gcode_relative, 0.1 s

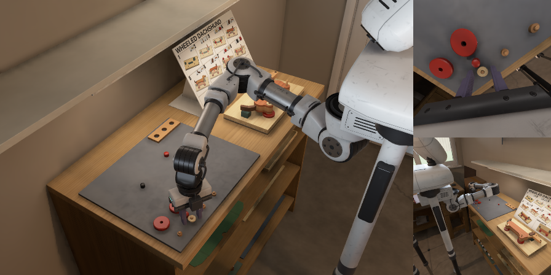R 545 296 28, 0 0 -100, -51 -86 0, 38. Base. Camera 88 900 956, 42 -64 -64, -84 -54 -1

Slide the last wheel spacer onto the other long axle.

G91 G1 X0.0 Y0.0 Z0.0 A0.0 B0.0 C0.0 S12.7
